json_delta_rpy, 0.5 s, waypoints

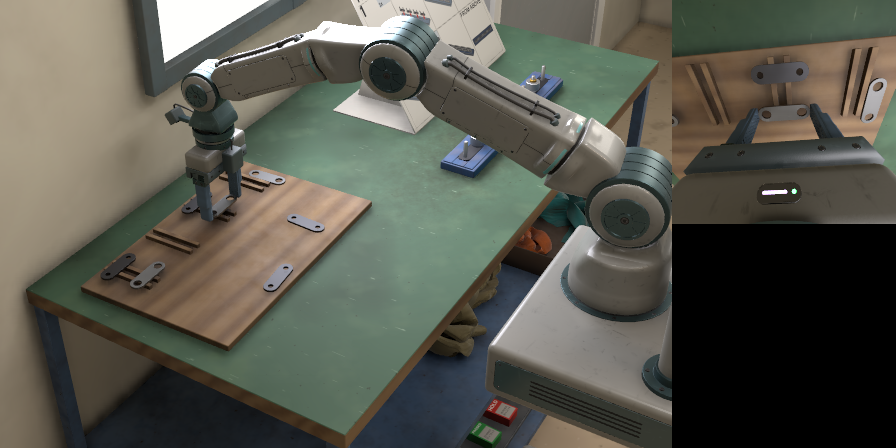R 732 94 41, -1 0 -100, 3 -100 0, 74. Base. Camera -254 1257 1058, 44 -69 -58, -85 -53 -2

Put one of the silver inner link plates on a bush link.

{"arm": {"position": {"x": -38.3, "y": -61.9, "z": 48.0}, "rotation": {"roll": 0.0, "pitch": -0.1, "yaw": -0.3}, "grip": 0.58}, "base": {"forward": 0.1, "left": 0.0, "turn_left": 0.0}}
